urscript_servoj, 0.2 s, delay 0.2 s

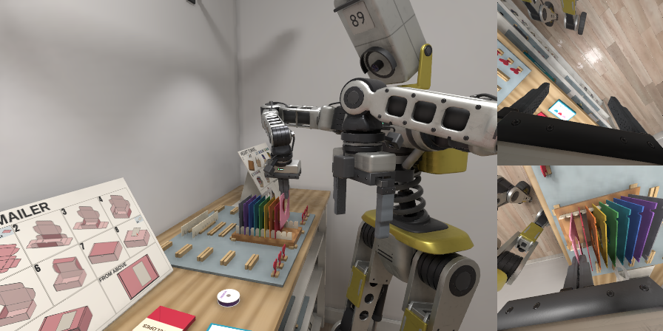R joints 100 56 -111 136 -88 92 25, 268 -232 167, -16 -22 -96, 81 -59 0, 1. L joints 80 66 -67 132 -83 103 -114, 320 240 252, 0 0 -100, 0 100 0, 110. Torso joints 473. Base. Camera 639 680 441, -26 -95 -17, -96 27 -2
servoj([1.7447, 0.9751, -1.9294, 2.3688, -1.5359, 1.6050, 0.4331]) # right
rq_move(252) # right
servoj([1.4019, 1.1546, -1.1616, 2.3016, -1.4513, 1.8041, -1.9945]) # left
rq_move(0) # left
set_torso([0.473])
set_base([0.000, 0.000, 0.0000])

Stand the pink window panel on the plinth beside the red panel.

servoj([1.7332, 0.9733, -1.9357, 2.3681, -1.5523, 1.5961, 0.4363]) # right
rq_move(254) # right
set_base([0.000, 0.000, 0.0002])
